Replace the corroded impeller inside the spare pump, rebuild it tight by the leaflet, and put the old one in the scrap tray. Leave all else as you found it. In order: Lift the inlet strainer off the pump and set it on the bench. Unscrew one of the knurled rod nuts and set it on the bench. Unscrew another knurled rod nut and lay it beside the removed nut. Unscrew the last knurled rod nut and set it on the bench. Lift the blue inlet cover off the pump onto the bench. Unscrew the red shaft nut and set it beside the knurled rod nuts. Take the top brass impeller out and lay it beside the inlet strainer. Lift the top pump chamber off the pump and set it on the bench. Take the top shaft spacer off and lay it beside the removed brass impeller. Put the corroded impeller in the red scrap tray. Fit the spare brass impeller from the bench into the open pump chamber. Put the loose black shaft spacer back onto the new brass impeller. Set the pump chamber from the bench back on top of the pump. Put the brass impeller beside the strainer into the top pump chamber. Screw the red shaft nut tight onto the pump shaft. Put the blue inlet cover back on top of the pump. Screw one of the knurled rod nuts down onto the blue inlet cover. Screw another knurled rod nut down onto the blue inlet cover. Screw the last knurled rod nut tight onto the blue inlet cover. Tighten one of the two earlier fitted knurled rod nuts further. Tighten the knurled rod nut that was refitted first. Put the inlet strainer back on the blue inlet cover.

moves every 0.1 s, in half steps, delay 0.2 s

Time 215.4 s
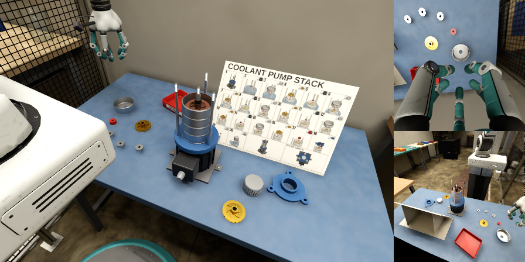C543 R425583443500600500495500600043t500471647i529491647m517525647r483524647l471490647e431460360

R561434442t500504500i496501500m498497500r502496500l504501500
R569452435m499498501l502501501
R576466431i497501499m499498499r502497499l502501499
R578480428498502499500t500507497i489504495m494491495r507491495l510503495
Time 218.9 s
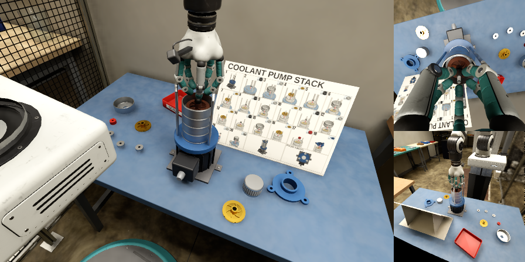C543 R503573371500600500496500600030t500477647i521493646m513518646r486518646l479493646e458436319

R500514497t500505500i496502500m497497500r503497500l504502500
R498506499t500505500m497496500
Rt500505500i496502500m497496500r503497500l505501500
Rt500505500i495502500m497496500r503496500l505501500
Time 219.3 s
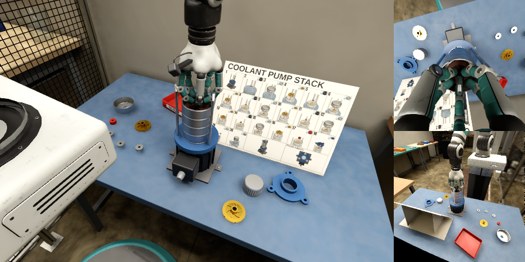C543 R503581371500600500497500600025t500480647i519493647m512517646r488517646l481494647e461439323

R500498497t500505500m497496500l505501500
Rt500505500i495502500m497496500r503496500l505502500
Rt500500499i500500499m500499500r502498500l500500499
Rt500505497i493502496m496495496r504495496l507502496
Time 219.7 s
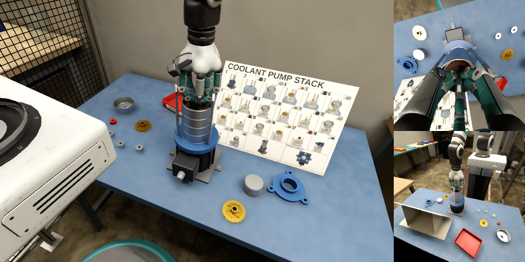C543 R503580371500600500497500600016t500485647i515495647m509513647r490513647l485495647e461439323

Rt500509495i488504493m493490493r507491493l512504493
R500488497t500512493i484505490m490487490r509488490l516505490
R500474497m491488491r509488492l515505491
R500458497t500511494i485505491l515504491
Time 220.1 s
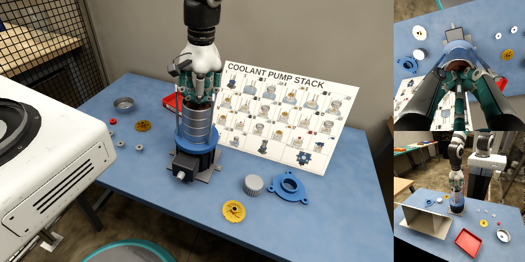C543 R503581371500600500497500600013t500486647i514495647m509512646r491512646l485495647e461439323

R500444497r509489492
R504428495
R510420488
R533444462
